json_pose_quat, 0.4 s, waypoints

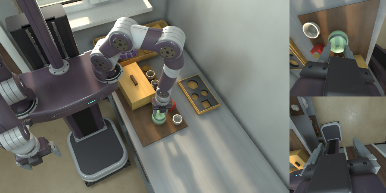R 305 -171 311, 0 0 -100, 0 -100 0, 94. L 239 379 94, 0 0 -100, -37 -93 0, 44. Base. Camera 663 34 1107, -46 27 -85, 46 88 3
{"right": {"position": [0.305, -0.171, 0.311], "rotation": [0.000, 1.000, 0.000, -0.001], "gripper": 0.094}, "left": {"position": [0.239, 0.379, 0.094], "rotation": [0.001, 0.982, -0.186, 0.000], "gripper": 0.044}, "base": [0.000, 0.000, 0.000]}

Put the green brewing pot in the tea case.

{"left": {"position": [0.239, 0.379, 0.093], "rotation": [0.001, 0.982, -0.187, 0.000], "gripper": 0.094}, "base": [0.000, 0.000, -0.001]}
